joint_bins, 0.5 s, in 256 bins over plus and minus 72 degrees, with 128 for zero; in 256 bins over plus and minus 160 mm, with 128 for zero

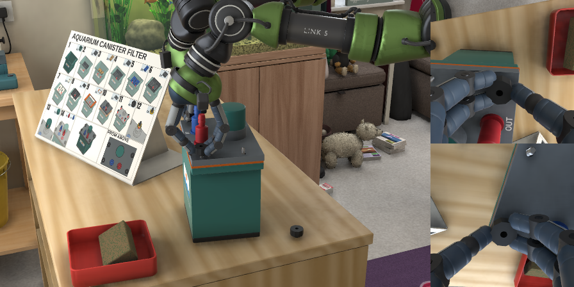R joints -17 44 42 -36 -81 -99, 729 -92 209, -7 4 -100, -49 87 7, 13, tips 0 -17 145, 12 15 146, -12 13 146. L joints -14 29 68 -11 -60 -160, 712 82 208, -4 -2 -100, 100 5 -4, 12, tips 0 15 143, 12 -14 144, -12 -14 144. Torso joints 845. Base. Camera 736 1124 672, -5 -91 -40, -100 6 -2

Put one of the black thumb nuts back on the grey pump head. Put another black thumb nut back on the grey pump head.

129 124 136 132 135 112 38 128 112 133 128 144 134 128 141 132 127 129 127 118 124 148 33 128 157 145 128 103 140 128 102 142 128 128 128 128
